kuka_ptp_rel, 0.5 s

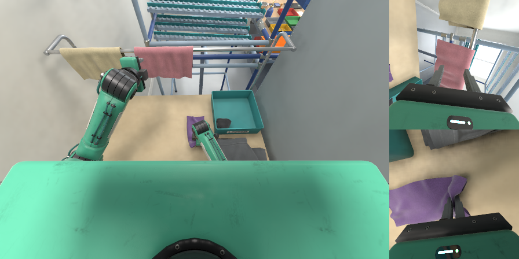R joints 2 -6 -27 93 -6 -95 115, 440 -29 43, 4 0 -100, -100 -2 -4, 7. L joints 26 29 -25 134 3 -87 -52, 594 218 474, 91 1 -41, 41 0 91, 50. Torso joints 859. Base. Head 0 62. Camera 119 2 831, 47 0 -88, 0 -100 0

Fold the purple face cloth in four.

R: PTP_REL {A1 -0.95, A2 0.39, A3 -0.28, A4 -1.78, A5 -0.81, A6 4.08, A7 0.43}
R: GRIP(4.3)
L: PTP_REL {A1 0.01, A2 0.00, A3 0.00, A4 -0.07, A5 0.02, A6 0.05, A7 -0.01}
